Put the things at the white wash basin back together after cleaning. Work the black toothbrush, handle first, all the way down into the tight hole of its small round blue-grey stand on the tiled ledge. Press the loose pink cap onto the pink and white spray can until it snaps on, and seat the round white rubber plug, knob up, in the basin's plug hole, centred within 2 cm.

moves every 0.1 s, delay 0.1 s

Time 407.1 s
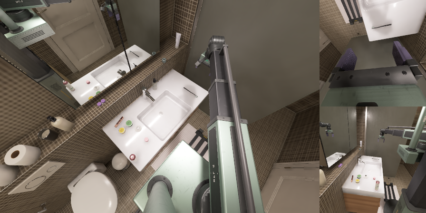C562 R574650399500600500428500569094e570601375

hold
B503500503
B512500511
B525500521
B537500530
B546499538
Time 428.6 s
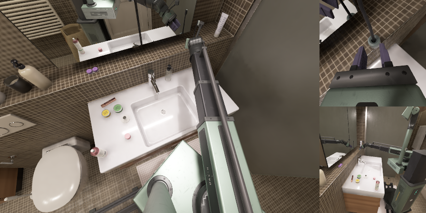C562 R552628434515554583598501482034e545601369

R471507448495501503532
R469508450494501503500
R467509450494501503500
R466509451493502503500
R465509451493502503500
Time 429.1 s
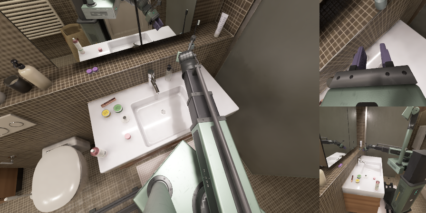C562 R534632402513563577598505479051e529601338

R465508451494501502500
R465507451494501502500
R465507451494501502500
R465507452494501501500
R465506452494501501500
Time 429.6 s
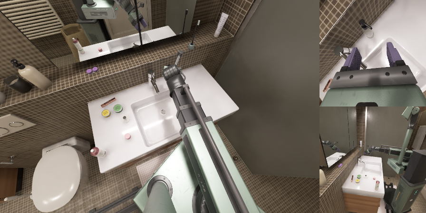C562 R514636375513571570597506476066e514601315

R464506452495501501500
R463505452496500500500
R463505453496500500500
R463504453496500500500
R462503453496499499500
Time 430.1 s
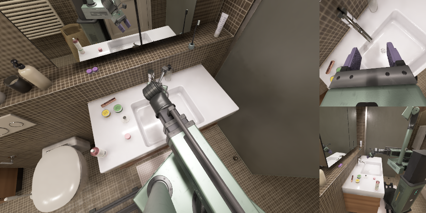C562 R494638348514575564597504475066e500601293

R462502453
R462502454498499499500
R461502455499499499500
R460501455500499499500
R461500455500499499500
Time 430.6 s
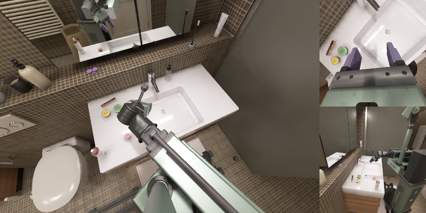C562 R476639325515577563597501476066e487601277

R461498456501499499500
R463498460501499499500
R466498465501500499500
R473498472502501500500
R480498479
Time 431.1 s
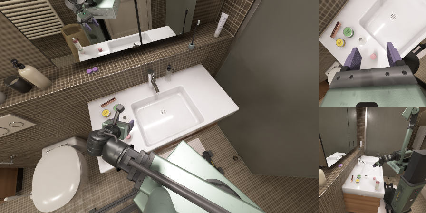C562 R454637300516574566597499477066e468601257

R489499489500500500500
hold
R499501500
hold
hold
hold
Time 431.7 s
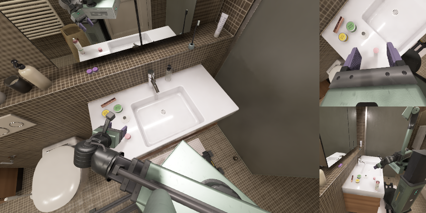C562 R450637296516574566597500477066e466601255

hold
R499500500
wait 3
R500502500
R500506500e500506500
R500512500e500512500
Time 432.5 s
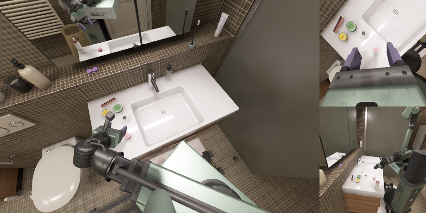C562 R450637296516573566597500477066e465601255

R500518500e500518500
R500523500e500521501
R500527500e501522502
R500528500e501521502
R500526500e500521501
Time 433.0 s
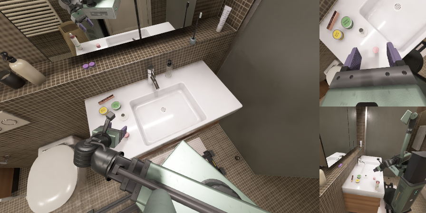C562 R450638296516574565597500477066e465600255

R500526500e500521501
R500525500e500521500
R500526500e500521500
R500525500e500521500
R500525500e500521500
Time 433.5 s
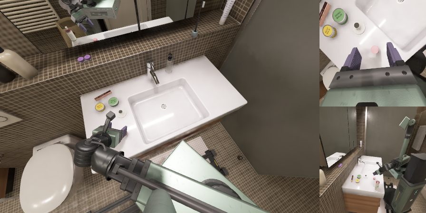C562 R450638296516575565597500477066e466600255

R500526500e500521500
R500526500e500521501
R500525500e500521500
R500523500e500521499
R500520500e500521498
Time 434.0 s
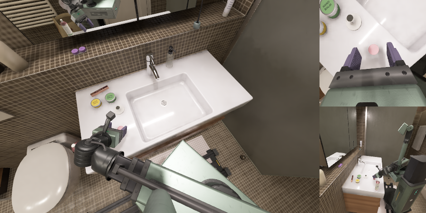C562 R450638296516574565597500477066e465601255

R500513500e500515498
R500505500e500506499
hold
hold
R501503502498500500500
R501506504495500501500
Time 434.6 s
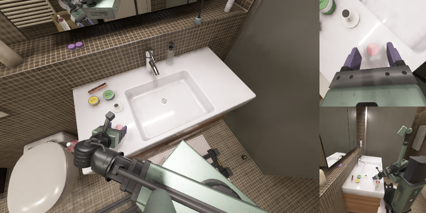C562 R450637296516574566597500477066e466602255

R502508506493500502500
R502509507491500502484
R501508507491500502500
R501507506492500502500
R501506505494500502500
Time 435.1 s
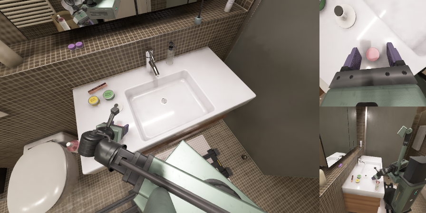C562 R451641299514582556597500477066e467601261

R500505504496500501500
R500502502498500501500
hold
R500500500
R500500500500500500460
